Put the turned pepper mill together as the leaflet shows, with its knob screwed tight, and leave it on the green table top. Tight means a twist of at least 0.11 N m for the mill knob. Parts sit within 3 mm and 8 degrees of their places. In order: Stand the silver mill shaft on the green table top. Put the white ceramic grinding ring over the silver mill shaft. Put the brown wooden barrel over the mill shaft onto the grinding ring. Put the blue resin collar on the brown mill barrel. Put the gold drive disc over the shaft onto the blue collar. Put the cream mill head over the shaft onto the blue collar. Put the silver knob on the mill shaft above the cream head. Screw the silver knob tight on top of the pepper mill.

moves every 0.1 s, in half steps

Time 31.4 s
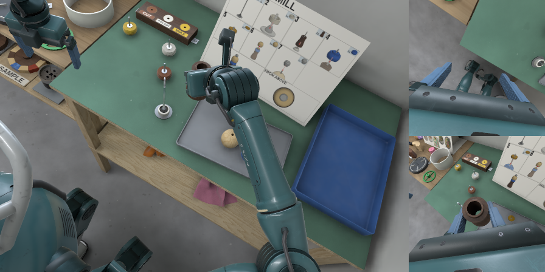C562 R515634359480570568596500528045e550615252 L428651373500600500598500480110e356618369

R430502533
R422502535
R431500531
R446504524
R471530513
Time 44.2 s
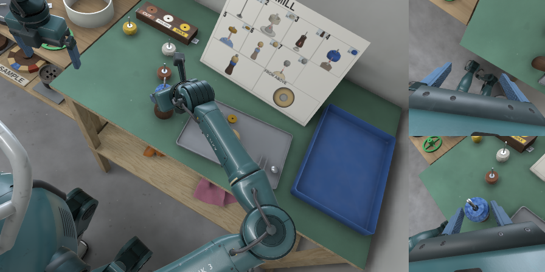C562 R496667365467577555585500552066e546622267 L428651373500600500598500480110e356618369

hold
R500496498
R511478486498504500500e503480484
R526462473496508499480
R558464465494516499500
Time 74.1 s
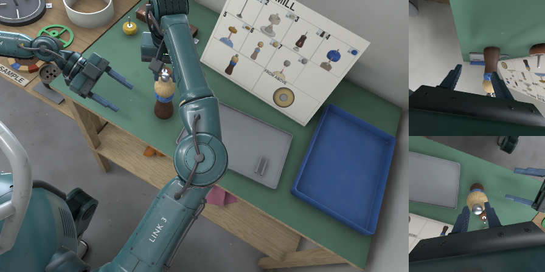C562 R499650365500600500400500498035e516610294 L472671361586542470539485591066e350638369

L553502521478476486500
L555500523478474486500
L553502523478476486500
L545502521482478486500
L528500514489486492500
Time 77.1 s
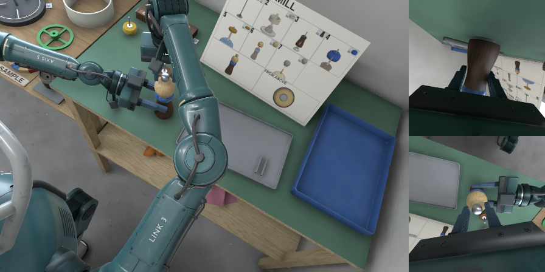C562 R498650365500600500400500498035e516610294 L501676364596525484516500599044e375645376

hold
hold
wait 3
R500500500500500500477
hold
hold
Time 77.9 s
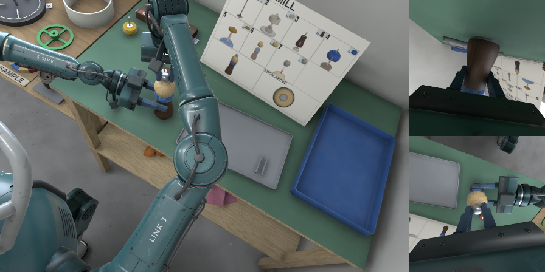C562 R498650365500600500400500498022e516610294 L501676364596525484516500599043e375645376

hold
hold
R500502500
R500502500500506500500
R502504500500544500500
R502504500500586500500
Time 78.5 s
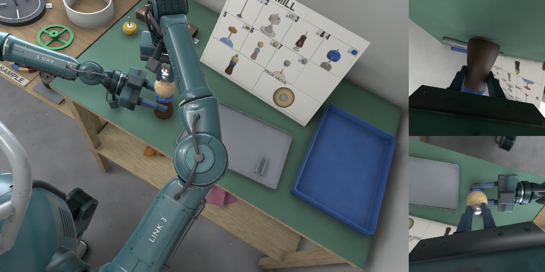C562 R498650364500600500401500511021e516610293 L501676364596525484516500599043e375645376

R500502500500606500500
R500502500500610500500
R500502500500608500500e496488497
R500504500500608500500
R500504500500608500500
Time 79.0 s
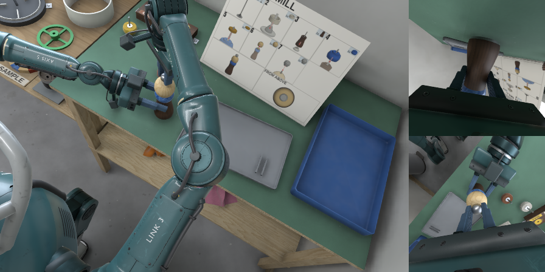C562 R498650364500600500448500586021e516608293 L501676364596525484516500599043e375645376

R502504500500608500500
R502504500500608500500
R500504500500608500500
R500502500500608500500e495486497
R502502500500608500500
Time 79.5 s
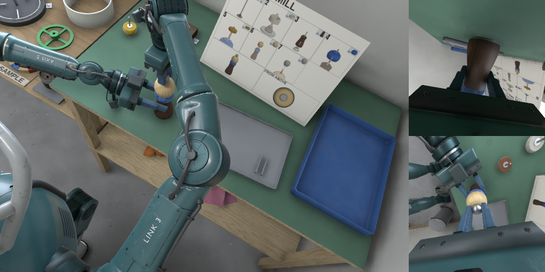C562 R497650364500600500546500589021e515605292 L501676364596525484516500599043e375645376

R502502500500608500500
R500502500500608500500
R500502500500608500500
R502502500498608500500
R502502500498608500500e488484498
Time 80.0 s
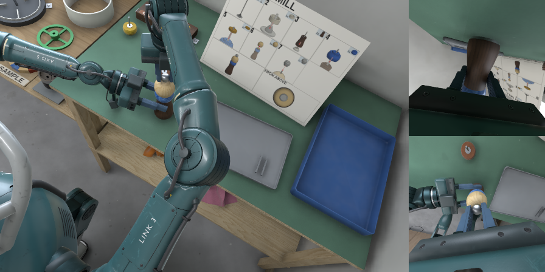C562 R497650365500600500600500507021e513602291 L501676364596525484516500599043e375645376

R500502500500608500500
R500502500500608498500
R502502500500608500500
R502504500500608500500
R502504500500608500500
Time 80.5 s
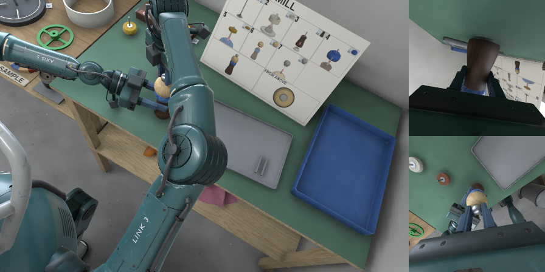C562 R497650365500600500558501419021e511598290 L501676364596525484516500599043e375645376

R502504502498606500500
R502504500498608500500e480486500
R500504500500608500500
R500504500500608500500
R500502500498606500500
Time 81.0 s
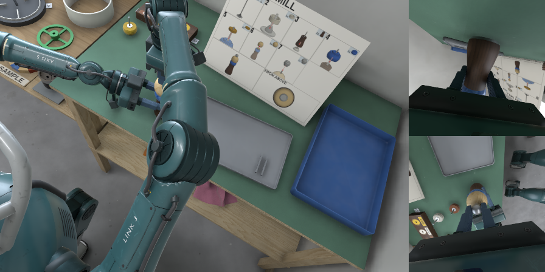C562 R498650365500600500452500412021e507595290 L501676364596525484516500599043e375645376

R500502502498600500500
R500502500500562500500
R500502500500522500500
hold
hold
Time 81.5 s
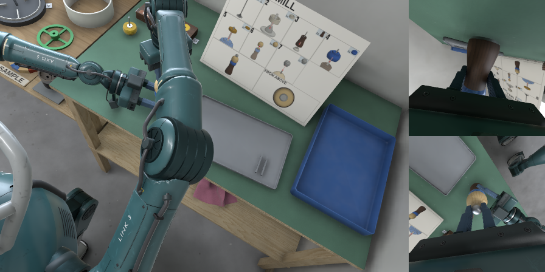C562 R498650365500600500417500445021e505593290 L501676364596525484516500599043e375645376

R502502500500500500514
R502502500500500500508
hold
hold
R498500500500492500500
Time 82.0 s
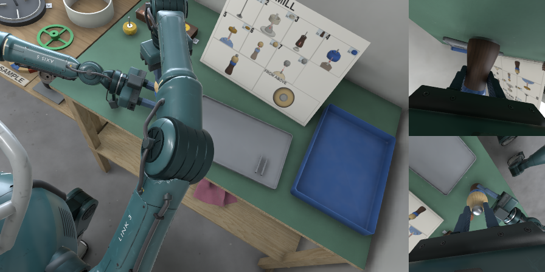C562 R499650365500600500417500445029e505594290 L501676364596525484516500599043e375645376

R498500500500454500500
R500500500500414500500
R502500500500396500500
R500500500500392500500
R500500500500390500500
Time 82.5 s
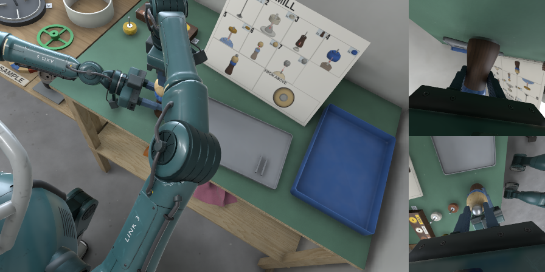C562 R498650365500600500466500406029e508596290 L501676364596525484516500599043e375645376

R500500500500390500500
R500500500500392500500e508508502
R500502500500392500500
R500502500500392500500
R500500500500392500500
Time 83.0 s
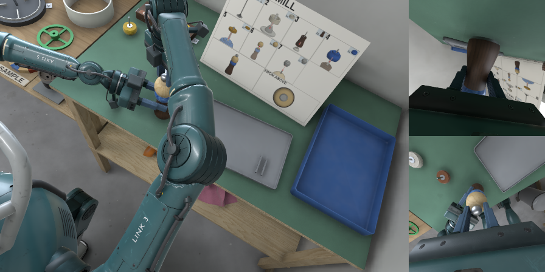C562 R497651365500600500571500430029e511600291 L501676364596525484516500599043e375645376

R500500500500392500500
R500500500500392500500
R500500500500392500500
R500500500500394500500
R500500500500392500500e504508503
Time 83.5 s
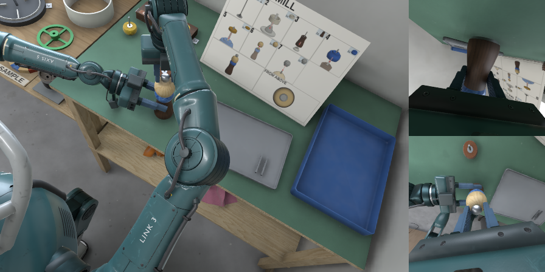C562 R497650365500600500599500513029e514603292 L501676364596525484516500599043e375645376

R500502502500390500500
R500500502500390500500
R500500500500392500500
R500500500500392500500
R500502500500392500500
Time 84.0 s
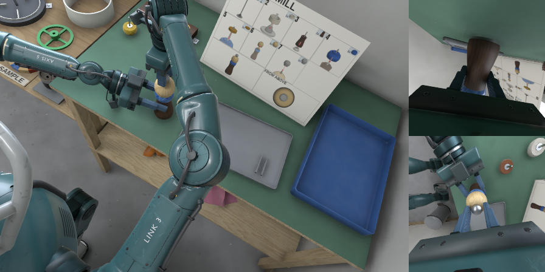C562 R497650364500600500540500592029e515606292 L501676364596525484516500599043e375645376

R500500500500392500500
R500500500500390500500e502504502
R500500500500392500500
R500500500500394500500
R500500500498392500500
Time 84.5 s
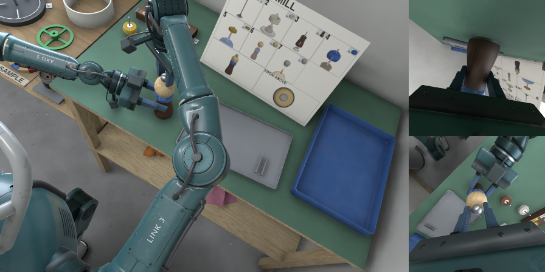C562 R498651364500600500434499575029e516609293 L501676364596525484516500599043e375645376

R500500500498392500500
R500500500500392500500
R502500500500400500500
R500500500500436500500
hold
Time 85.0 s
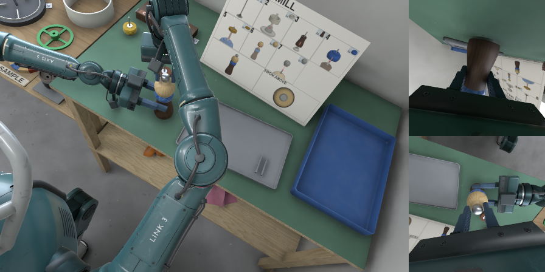C562 R499650365500600500400500497029e517611294 L501676364596525484516500599043e375645376

hold
R502500500500500500482
hold
hold
hold
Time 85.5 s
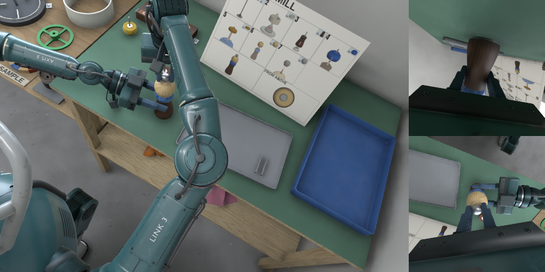C562 R498650365500600500400500495022e517611294 L501676364596525484516500599043e375645376

R500500500500508500500
R500500500500546500500
R500500500500586500500
R500500500500604500500e497486495
R500500500500608500500
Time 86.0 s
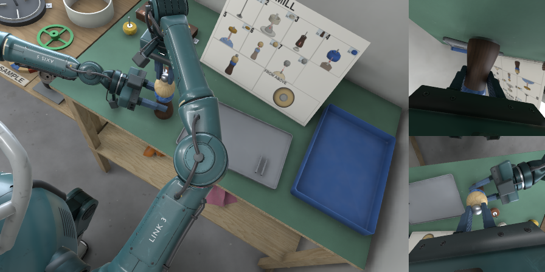C562 R498650364500600500407500538022e516609293 L501676364596525484516500599043e375645376

R500500500500610500500
R500500500500608500500
R500500500500608500500
R500500500500608500500
R500500500500610500500
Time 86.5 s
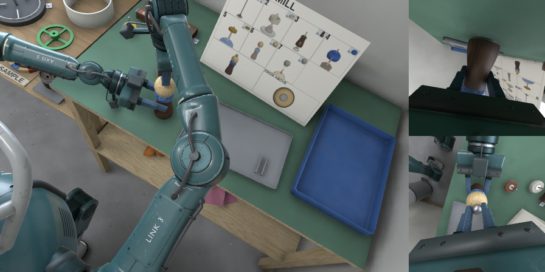C562 R498650364500600500495500600022e516607293 L501676364596525484516500599043e375645376

R500500500500608500500
R500500500500610500500e493484496
R502500500500610500500
R502500500500606500500
R500500500500606500500
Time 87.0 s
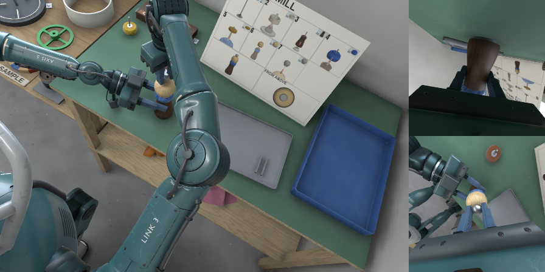C562 R497650364499600500577500564022e514604292 L501676364596525484516500599043e375645376

R500500500500610498500
R500500500498608500500
R502500500498608500500
R500500500500608500500
R500500500500610500500e489482496
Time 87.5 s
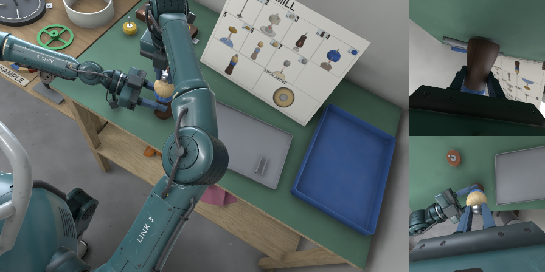C562 R497651365500600500595500468022e513602291 L501676364596525484516500599043e375645376

R502500500500608500500
R502500500500608500500
R502500500500608500500
R500502502498608498500
R500502502498608498500
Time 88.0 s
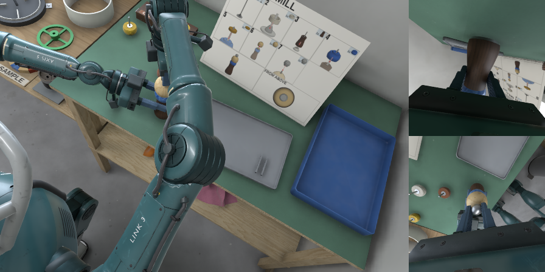C562 R498651365500600500512500401022e509598291 L501676364596525484516500599043e375645377

R500502500500608500500
R502502498500610500500
R500502500500608500500e482482498
R500500500500600500500
R500500500500562500500
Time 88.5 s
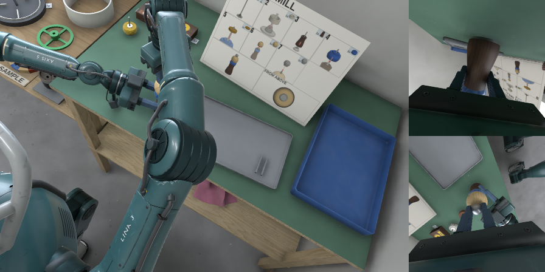C562 R498651365500600500423500437022e506594290 L501676364596525484516500599043e375645376

R502500500500524500500
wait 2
R500500500
hold
R500500500500498500514
R500500500500498500508
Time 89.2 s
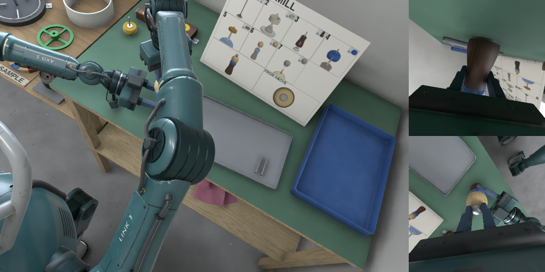C562 R498651365500600500417500445022e505593290 L501676364596525484516500599043e375645376

hold
hold
R500500500500476500500
R500500500500432500500
R500502500500404500500
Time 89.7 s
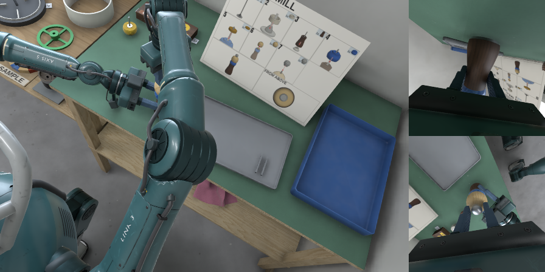C562 R498651365500600500425500433030e506594290 L501676364596525484516500599043e375645376

R500502500500392500500
R500500500500390500500
R502500500500392500500
R502500500500392498500
R500500500500392498500
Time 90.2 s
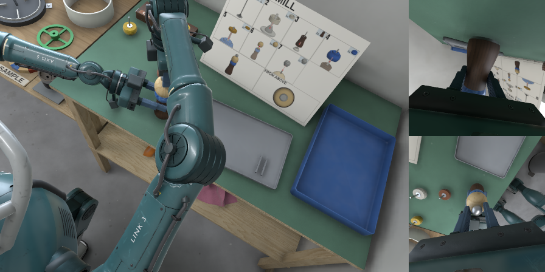C562 R498651365500600500527500404030e511598291 L501676364596525484516500599043e375645376

R498500500500392500500e505508503
R500500500500390500500
R500502500500394500500
R500502500500392500500
R500500500500392500500
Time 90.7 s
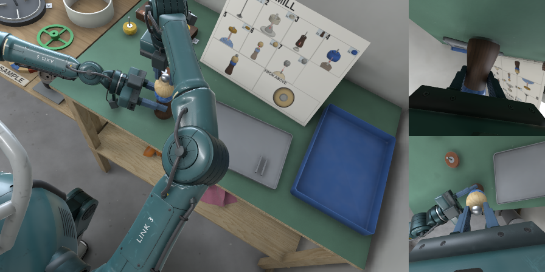C562 R497651365500600500593500463030e513602291 L501676364596525484516500599043e375645376

R500500500500392500500
R500500500500392500500
R500500500500392500500
R500500500500392500500e502506502
R500500500500390500500
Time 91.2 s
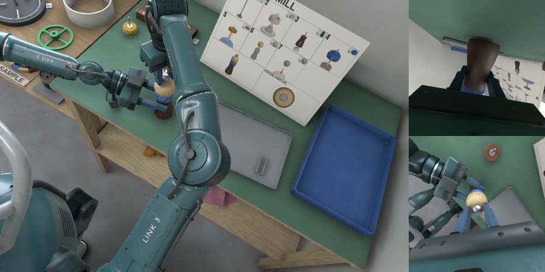C562 R497651364500600500573500569030e515605292 L501676364596525484516500599043e375645376

R500500500500392500500
R502500500500394500500
R500500500500392500500
R500500500500392500500
R500500500500392500500
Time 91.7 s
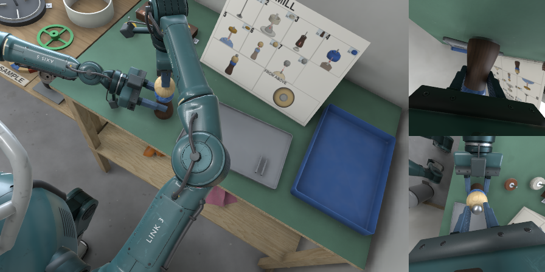C562 R498651364500600500480500598030e516608293 L501676364596525484516500599043e375645376

R500500502500392500500
R500500500500392500500
R500502500500390500500e502504502
R500500500500392500500
R500500500500392500500
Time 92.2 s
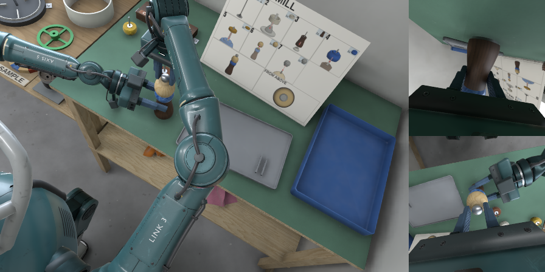C562 R498651364500600500406500533030e517610293 L501676364596525484516500599043e375645376

R500500500500416500500
R500500500500460500500
hold
hold
R500500500500500498482
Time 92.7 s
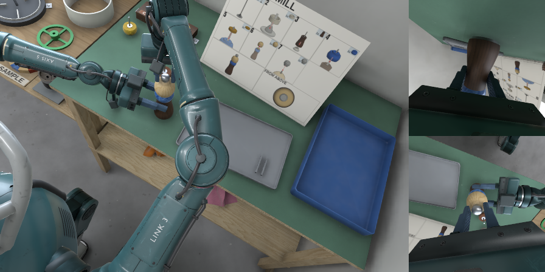C562 R498651365499600500400499496030e517611294 L501676364596525484516500599043e375645376

hold
R500500500500500500500
hold
hold
hold
R500500500500524500500
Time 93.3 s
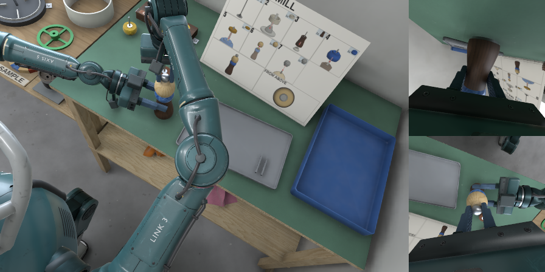C562 R498651365500600500400500495022e517611293 L501676364596525484516500599043e375645376

R500500500500568500500
R500502500500598502500
R502502500500608500500
R502500500500608500500
R502500500500608500500e496486497
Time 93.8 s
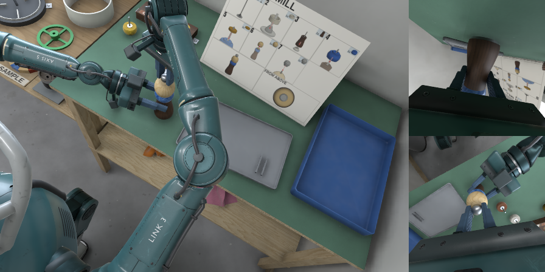C562 R498651364500600500424500565022e516610293 L501676364596525484516500599043e375645376

R500500500500608500500
R500502500500608500500
R500502500500610500500
R502502500500610500500
R502502500500610500500
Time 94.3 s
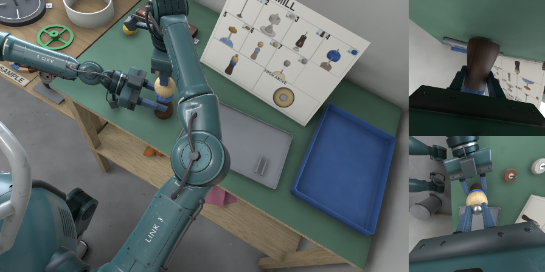C562 R497651364500600500526500597022e516607292 L501676364596525484516500599043e375645376

R502502500500608500500e493486496
R500500500500608498500
R500500500500608498500
R502500500500608500500
R502500500500606500500
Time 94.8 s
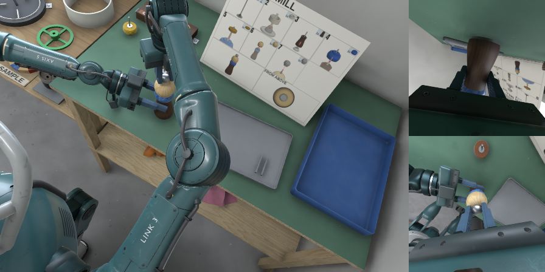C562 R497651364499600500596500528022e514604291 L501676364596525484516500599043e375645376

R500500500500608498500
R500500500498610498500
R502500500498608500500
R500500500500608500500e488482498
R500500500500608498500
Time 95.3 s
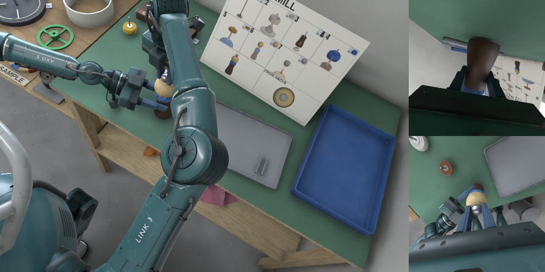C562 R497651365499600500581500441022e512600291 L501676364596525484516500599043e375645376

R500500500500608500500
R500500500500608500500
R500500500500610500500
R500500500498608500500
R500500500498610500500
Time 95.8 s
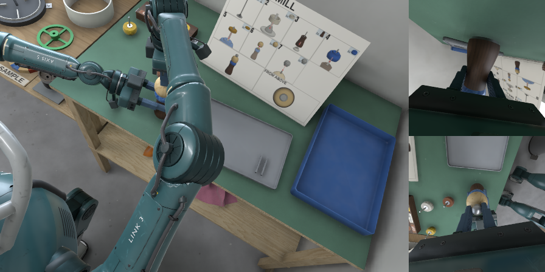C562 R498651365500600500481500402022e509597290 L501676364596525484516500599043e375645376

R500500500500608500500
R500500500500606500500e482484498
R500500500500584500500
R500500500500540500500
hold
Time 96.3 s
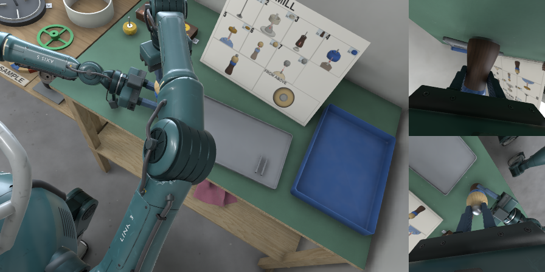C562 R498651365500600500417500445022e506594290 L501676364596525484516500599043e375645376

hold
R500500500500500500515
R500500500500500500507
hold
hold
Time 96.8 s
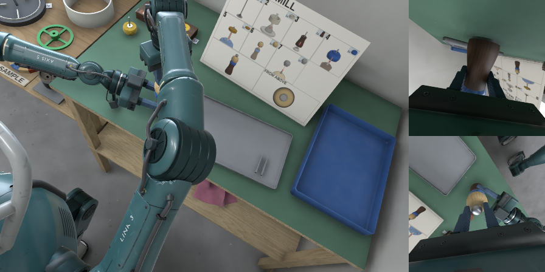C562 R498651365500600500417500445029e506594290 L501676364596525484516500599043e375645376

R500500500500492500500
R500502500500454500500
R502502500500414500500
R500500500498396500500
R500500500498392500500
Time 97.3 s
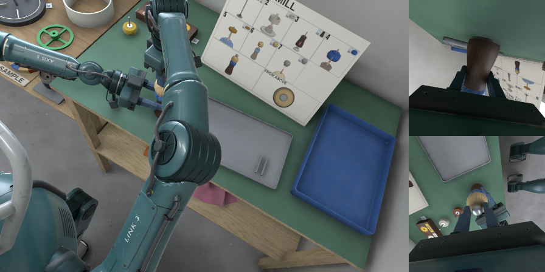C562 R498651365500600500456500410029e508596290 L501676364596525484516500599043e375645376

R500500502500390500500
R500500500500392500500
R500500500500392500500
R500500500500390500500e508508500
R500500500500390500500
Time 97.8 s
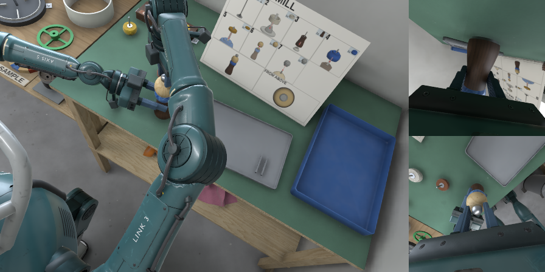C562 R498651365500600500554500416029e511600291 L501676364596525484516500599043e375645376

R500500500500390500500
R500502500500392500500
R500500500500392500500
R500500500500392500500
R500500500500392500500
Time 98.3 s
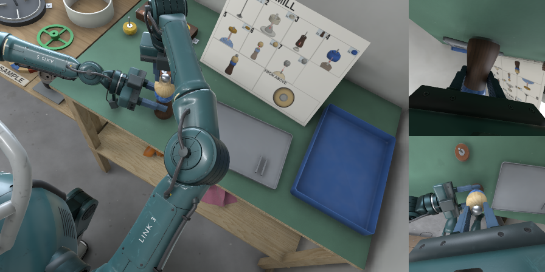C562 R497651365500600500600500503029e514603292 L501676364596525484516500599043e375645376

R500500500500390500500
R500500500500392500500e504506501
R500500500500392500500
R500500500500392500500
R500502500500392500500
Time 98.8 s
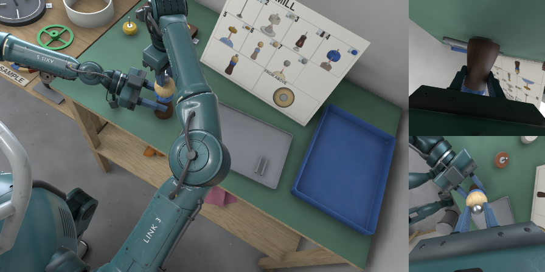C562 R497651364500600500549500587029e515606292 L501676364596525484516500599043e375645376

R502502500500392500500
R500500500498390500500
R500500500498392500500
R500500500500392500500
R500500500500392500500
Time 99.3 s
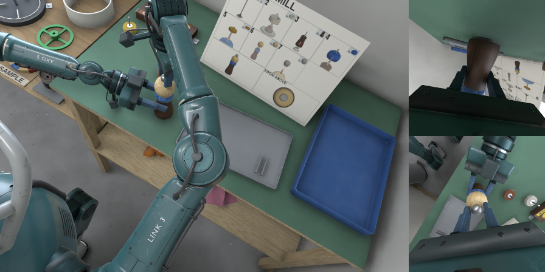C562 R498651364500600500451500587029e516609293 L501676364596525484516500599043e375645376

R500500500500392500500e500502502
R500500502500392500500
R500500500500390500500
R500502500500398500500
R500500500500436500500
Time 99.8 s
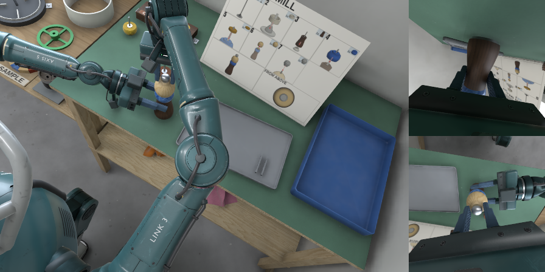C562 R499651365500600500400500505029e517611293 L501676364596525484516500599043e375645376

hold
hold
R500500500500500500482
hold
hold
